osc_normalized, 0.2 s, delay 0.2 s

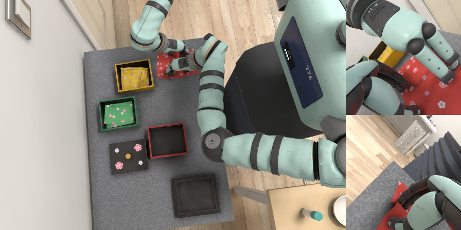R 346 -245 15, -3 0 -100, -99 16 3, 24, tips 13 21 104, 18 58 105, 4 58 105. L 353 -175 16, 3 0 -100, -99 17 -3, 35, tips 13 -16 105, 17 -63 106, 3 -63 106. Base. Camera 440 169 918, -3 -21 -98, -97 23 -2

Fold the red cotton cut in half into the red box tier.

[0.001, 0.002, -0.003, 0.000, 0.000, 0.000, 0.28, 0.000, 0.000, 0.000, 0.000, 0.000, 0.000, 0.000, 0.000, 0.000, 0.000, 0.000, 0.000, 0.000, 0.000, 0.000, 0.00, 0.000, 0.000, 0.000, 0.000, 0.000, 0.000, 0.000, 0.000, 0.000, 0.000, 0.000, 0.000]
